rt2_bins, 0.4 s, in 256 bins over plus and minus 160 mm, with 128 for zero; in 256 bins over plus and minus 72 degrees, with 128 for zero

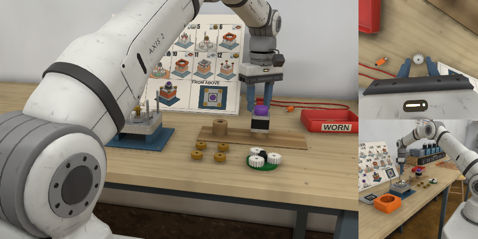R 717 -231 28, 0 0 -100, -52 85 0, 40. Base. Camera -222 -220 334, 91 21 -35, 22 -97 -1

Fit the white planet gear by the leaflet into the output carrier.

0 127 127 119 128 128 128 162 128 128 128
